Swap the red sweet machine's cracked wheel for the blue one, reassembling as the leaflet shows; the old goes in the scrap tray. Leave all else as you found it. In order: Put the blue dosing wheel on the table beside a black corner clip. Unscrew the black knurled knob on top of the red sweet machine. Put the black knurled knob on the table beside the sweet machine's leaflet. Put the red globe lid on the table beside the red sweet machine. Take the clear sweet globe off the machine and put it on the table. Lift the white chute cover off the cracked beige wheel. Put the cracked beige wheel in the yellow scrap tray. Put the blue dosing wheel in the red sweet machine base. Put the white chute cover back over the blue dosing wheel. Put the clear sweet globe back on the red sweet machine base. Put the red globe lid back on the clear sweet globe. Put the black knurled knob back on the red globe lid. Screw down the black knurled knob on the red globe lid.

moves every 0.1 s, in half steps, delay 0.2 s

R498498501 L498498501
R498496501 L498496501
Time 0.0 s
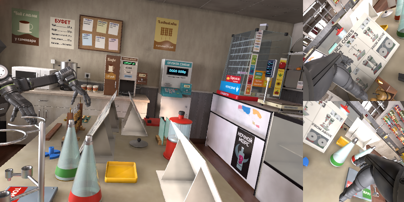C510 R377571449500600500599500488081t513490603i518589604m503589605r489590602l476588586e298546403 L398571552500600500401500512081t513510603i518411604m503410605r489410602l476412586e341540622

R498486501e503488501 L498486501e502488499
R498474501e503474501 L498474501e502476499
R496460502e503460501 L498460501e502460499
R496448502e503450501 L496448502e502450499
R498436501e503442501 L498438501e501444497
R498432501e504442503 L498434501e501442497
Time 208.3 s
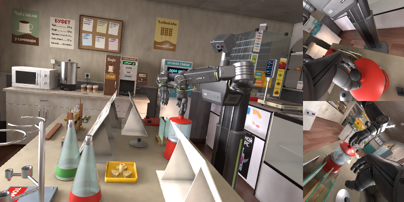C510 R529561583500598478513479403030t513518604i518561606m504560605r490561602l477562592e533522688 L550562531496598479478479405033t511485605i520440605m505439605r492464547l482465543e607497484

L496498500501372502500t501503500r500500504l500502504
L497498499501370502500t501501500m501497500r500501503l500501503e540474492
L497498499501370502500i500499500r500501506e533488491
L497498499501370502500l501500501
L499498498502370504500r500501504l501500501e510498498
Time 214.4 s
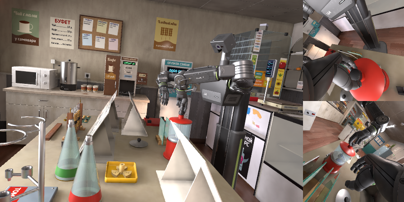C510 R529561583500598478513479403030t513518604i518561606m504560605r490561602l477562592e534522688 L550562531494598480472479406031t510485605i520442605m505441605r492465547l482465543e606497485

L496498500500378500500t501505500i500493500m500494500r500500501l500500501
L496498500501372502500i500492500m500493500r500502503l501502502
L497498499501370502500t501503500i500494500m500495500r500501505l500501504e543480489
L497498499501370502500m500498500r500501503l500501503e535488490
L497496499501370502500r500500502e521488497
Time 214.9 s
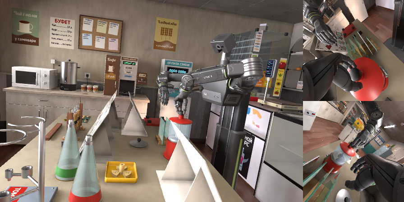C510 R529561583500598478513479403030t513518604i518561606m504560605r490561602l477562592e534522688 L550562531513598482557478421044t512489605i520433605m505432605r492466551l482467546e615493482

L497496499502370504500r500500502l500500503e512498497
L498498496501370502500
L498498496501368502500r500500502
L500498496499368503500r500500502l500500501
L500498496499368503500e451478527
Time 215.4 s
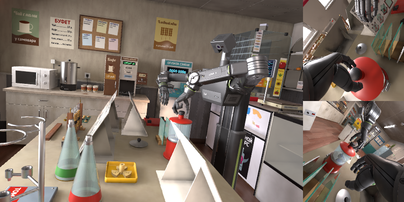C510 R529561583500598478513479403030t513518604i518561606m504560605r490561602l477562592e533522688 L549562531522598499597478495044t512489605i520433605m505432605r492466553l482467549e617491482

L502498495499368503500e441470539
L505498496498370501500t501499500r500500501e435448555
L505498497497370499500e431426574
L507498497497368499500e432416591
L508498498497368499500e439424595
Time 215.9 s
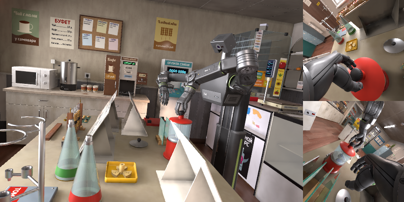C510 R529561583500598479513479403030t513518604i518561606m504560605r490561602l477562592e533522688 L549562530512598518558478579044t513489605i520433605m505432605r492466555l482467549e606482491

L508498498497370499500e446442587
L508498498497382499500e457456578
L508496498499400498500e467474557
L506496499499434498500
hold
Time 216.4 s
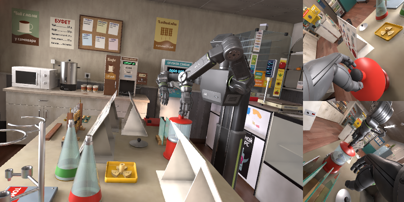C510 R529561583500598478513479403030t513518604i518561606m504560605r490561602l477562592e533522688 L550562530493598520472479594043t513488605i520433605m505432605r492466555l482467549e595470508

L504500500
L503500501500498500500
L503500501
hold
Lt500497500i500503500m500502500l501501501
Lt500492500i500508500m500508500
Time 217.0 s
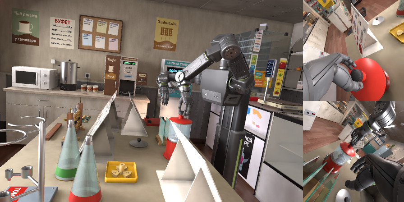C510 R529561583500598478513479403030t513518604i518561606m504560605r490561602l477562592e533522688 L550562530491598519459479589043t513488605i520433605m505433605r492466556l482467549e594469510

Lt500488500i500512500m500512500
Lt500501500i500512500m500512500
Li500511500m500511500
Lt500492498i499501499m500500499r500500499l500500499
L503500501500504500500t501481496i498501498m500501498r500500497l500500498
L501500502500520500500t502475494i498502498m500502497
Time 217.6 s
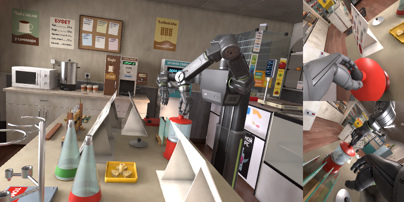C510 R529561583500598478513479403030t513518604i518561606m504560605r490561602l477562592e533522688 L550562530491598518459480589030t513488605i521445606m505445606r492466556l482468550e594469510

L502498499500540500500t501480496l501500498
L500498496500572500500t501482496i499507499m500506498r500500498l501500498
L500500496500602500500t500483496i499508498r500500498e528496476
L498500496500622500500r500500498l500500498e539508455
L497500499500630500500r500500498l500500498e547536427
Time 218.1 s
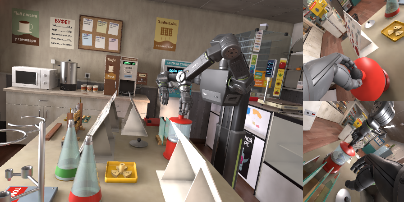C510 R529561583500598478513478403030t513518604i518561606m504560605r490561602l477562592e533522688 L549562531497598520486479597028t514483604i520442605m505442605r492466552l483468547e597469508

L498500501500630500500e557564405
L499500503501630502500t499482496r500500498l500499498e562582402
L499498503501632502500e568590409
L502498504501632502500e566582425
L502500504501632502500t498483496r500499499l500499499
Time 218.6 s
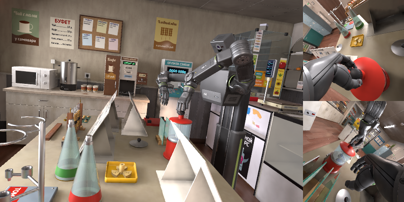C510 R529561583500598478513479403030t513518604i518561606m504560605r490561602l477562592e534522688 L549562531516598514572479566028t514482604i520442605m505442605r492466549l482467544e608481490

L502500504501630502500
L503500505501630502500
L504500505501630502500
L506500504503632501500t498484496m500508497r499499499l500499499e504530489
L506500504503632501500
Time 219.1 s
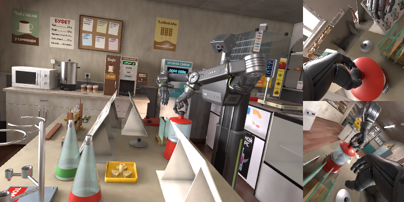C510 R529561583500598478513479403030t513518604i518561606m504560605r490561602l477562592e533522688 L549562531521598494595478477028t513481604i520441605m505441605r492466548l482466543e618491482

L506500504503632501500
L507500501502630499500
L507500501500630500500e454528510
L509500500500628500500e449514518
L509500500502618499500e448504522
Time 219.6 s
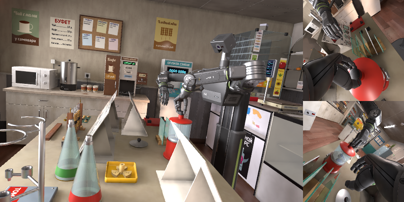C510 R529561583500598478513479403030t513518604i518561606m504560605r490561602l477562592e533522688 L550562531507598480532478408028t512481604i520441605m505441604r491465547l482465543e613499481

L507500501502600499500t501485496r500499500e451486527
L504498500500566500500
L504498500t503483496
Lt502486497i500505499m499506499
Lt501488497m499505499
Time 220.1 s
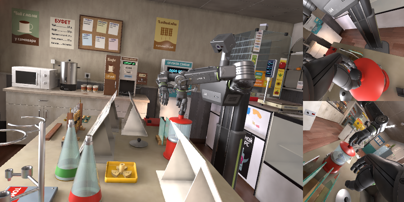C510 R529561583500598478513479403030t513518604i518561606m504560605r490561602l477562592e533522688 L550562531491598481460479411028t512482604i519442605m505442604r491464547l482465542e605497486

Lt501486497m500506499
L503498501500500500500t501488497i500504499m500505498
Lt500496500i500501500m500502500
L503498501500496500500t500501500i500499500m500499500
L503498501498482501500t500501500i500498500m500498500
L503500501498464501500t500501500i500497500m500498500
L500500500500430500500t500502500i500497500m500497500e528490489
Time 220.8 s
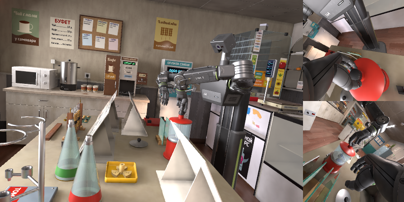C510 R529561583500598478513479403030t513518604i518561606m504560605r490561602l477562592e534522688 L550562531492598481461479410030t511484605i520442605m504441605r491464547l482465542e605497485

L498500501500400500500t501505500i500494500m500495500r500501501l500501501
L496498500501380502500i500494500m500495500r500500503e545474488
L496498500501372502500t501502500m501496501r500500504l500501503
L497498499501370502500r500501503l501502504e541480489
L497498499501370502500m501499500r500502504l501501505e534494488
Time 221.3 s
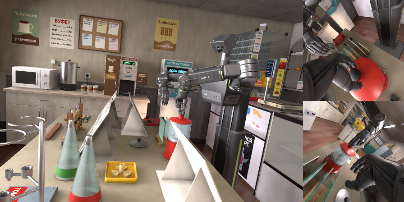C510 R529561583500598478513479403030t513518604i518561606m504560605r490561602l477562592e533522688 L550562531507598479532478408042t512489605i520434605m505434605r491464550l481466544e613493483

L497498499501370502500i500499501e523500492
L498498496502368504500r500501503
L498498496502368504500m500499500l500500502
L500498496501368502500
L501496497501370502500r500500501
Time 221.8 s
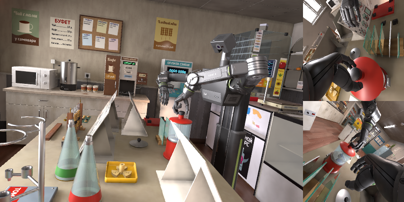C510 R529561583500598478513479403030t513518604i518561606m504560605r490561602l477562592e533522688 L549562531520598492592478467043t512489605i520433606m506433605r492466554l482467549e618491482

L501498497499368503500
L502498495498368501500e441470539
L505500496498368501500e432452554
L505498497497370499500e431428574
L507498497497370499500e433422587
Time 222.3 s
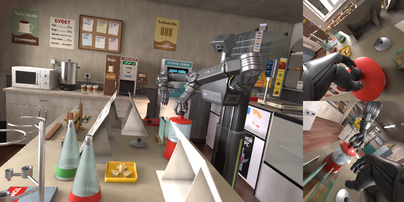C510 R529561583500598479513479403030t513518604i518561606m504560605r490561602l477562592e533522688 L549562530516598514578479559043t512489605i520433606m506433605r492467555l482467550e608485488

L507498497497368499500e439430591
L508498498497370499500e447442589
L508496498497382499500e457460573
L507496501499400498500e466468564
L507498501499434498500
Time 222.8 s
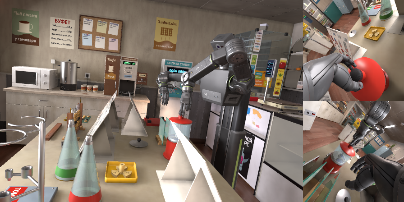C510 R529561583500598478513479403030t513518604i518561606m504560605r490561602l477562592e533522688 L550562530498598521494479598043t512489605i520433606m506433605r492467555l482467550e596471506

L504498500
hold
L502498499500498500500
hold
Lt500497500i500503500m500503500
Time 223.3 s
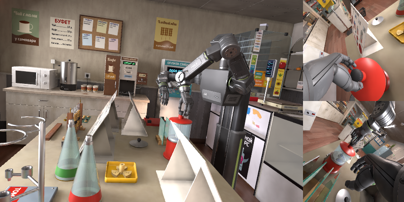C510 R529561583500598478513479403030t513518604i518561606m504560605r490561602l477562592e534522688 L550562530491598519458479589043t512489605i520433606m506433605r492467555l482467550e594469511

Lt500491500i500509500m500508500
Lt500488500i500513500m500512500
Lt500501500i500514500m500512500
Li499508499m500511500
L504500498500502500500t501491498i499504498m500501499l500500499
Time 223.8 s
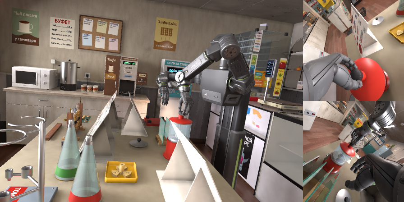C510 R529561583500598478513479403030t513518604i518561606m504560605r490561602l477562592e533522688 L550562530491598518459479589030t512485605i521443607m506442606r492467555l482467550e594469511

L503500501500504500500t501481496i498505497m499502497r500500498l500500498
L502500504500518500500t502474494i499506498m499503497l501500498
L503498501500540500500t502477495i499508498m499505498r500500497l501500498e508494498
L501498497500572500500t501480495i498510497m500507497l501500498
L500500496500602500500r500500498
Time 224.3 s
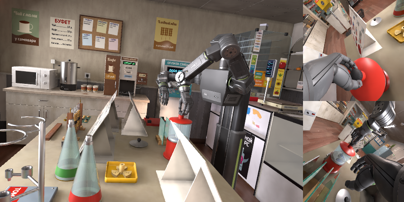C510 R529561583500598478513478403030t513518604i518561606m504560605r490561602l477562592e534522688 L550562531493598519468480592028t513483604i521443606m505443605r492467553l482467548e594468511

L499500498500622500500t499481495r500500498l500500498e538518445
L498500501500628500500m500506498r500500498e549542420
L498500501500630500500e556566403
L499498503501630502500t498481495r500500498l500499498e564586397
L500498504501632502500e567598402
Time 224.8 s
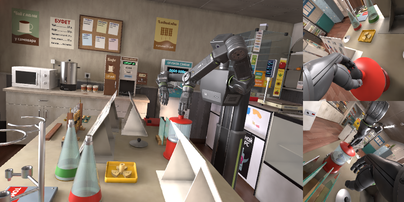C510 R529561583500598478513478403030t513518604i518561606m504560605r490561602l477562592e533522688 L549562531511598517549479585027t514483604i520443605m505443604r492467550l482467546e603473499

L502498504501630502500e567596418
L504500503500630500500i499511497r500499499l500499499
L504500503500630500500
L504498505501630502500
L506498504503630501500
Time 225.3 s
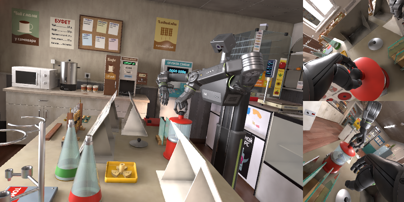C510 R529561583500598478513479403030t513518604i518561606m504560605r490561602l477562592e534522688 L549562531522598498598478496027t513482604i521443605m505442605r492466548l482465543e615490483

L506500504503630501500m500508497r500499499
L506500504502632499500e489532494
L508500503502632499500t498483496
L508498503502632499500
L510498502502632499500t494484496i498512497m501508498r500499499e453522513
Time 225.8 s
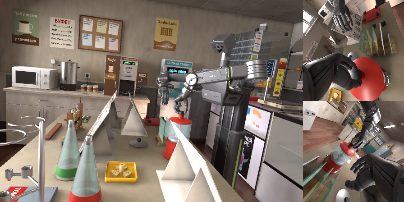C510 R529561583500598478513479403030t513518604i518561606m504560605r490561602l477562592e534522688 L549562531512598482558478422026t516481604i520442605m504442604r492465548l482465543e616497481

L511500499502630499500e446510521
L511500499502618499500t490484495e447504523
L511500499501602497500e452492525
L508498498499568498500t486483495m501507498e465486521
L503498496500534500500
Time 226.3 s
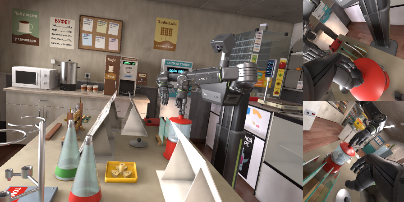C510 R529561583500598478513479403030t513518604i518561606m504560605r490561602l477562592e534522688 L550562532494598480473479406025t520481604i519444605m505443605r492464547l482465543e607499484

Li500506498m500508497
hold
hold
L496498502t494490497i500504499m500507498
Lt497496499i500502499m500503499
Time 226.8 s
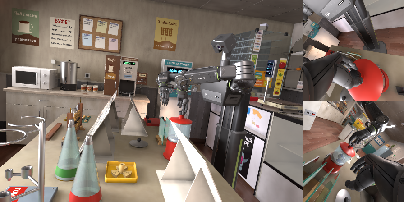C510 R529561582500598478513479403030t513518604i518561606m504560605r490561602l477562592e533522688 L551562531491598482460480411023t518479604i520446605m505442605r492464547l482465543e605498485

L496496502t500501500i499500500m500499500
L496492502i499499500
L499478503t498502500i499498500m500498500e500482504
L501460502t498502500m500498500e501462511
L501436502498496501500t498505500i500494500m500495500r500501501l500500501e507456510
L503420501500490500500t496511500i500487500m500489500r500502503l500501503e512448512
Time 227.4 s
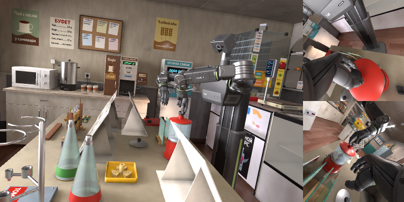C510 R529561583500598478513479403030t513518604i518561606m504560605r490561602l477562592e533522688 L550560531491598481459479411029t519482604i520442605m505439605r492464547l482465543e605495486

L503414501500474500500t496515500i500482500m500485500r500501505e520444510
L503416501500458500500t496516500i500483500m500484500r500501504l501502503e528446509
L500422500500448500500t497511500i500489500m500490500l501501503e531456505
L500430500500448500500r500500502l501501502e530466503
L500440500500458500500r500500502e523474502
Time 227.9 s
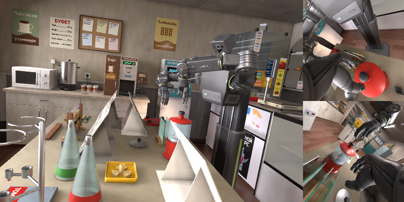C510 R529561583500598478513479403030t513518604i518561606m504560605r490561602l477562592e533522688 L550543531494598480475479405064t514499605i520422605m505421605r492466552l482467547e611484488

L503452501500470500500l500500502e517480503
L503470501500482500500r500500502
hold
hold
hold
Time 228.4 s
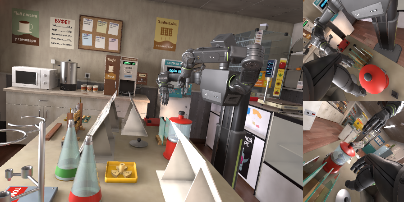C510 R529561583500598478513479403030t513518604i518561606m504560605r490561602l477562592e533522688 L550532531500598479501479402071t513503604i520419605m505419605r492466555l482467550e615479488

L503498501
hold
hold
hold
hold
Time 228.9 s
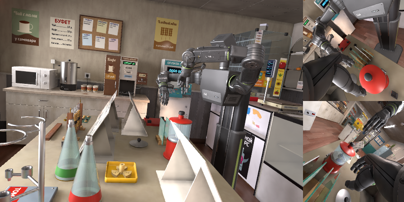C510 R529561583500598478513479403030t513518604i518561606m504560605r490561602l477562592e533522688 L550532531500598479501479402071t513503604i520419605m505419605r492466555l482467550e615479488

hold
hold
hold
hold
hold
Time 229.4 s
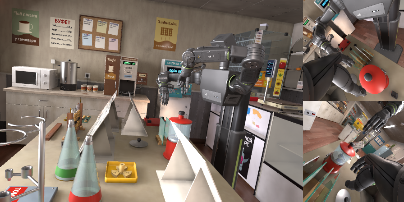C510 R529561583500598478513479403030t513518604i518561606m504560605r490561602l477562592e534522688 L550532531500598479501479402071t513503604i520419605m505419605r492466555l482467550e615479488

done
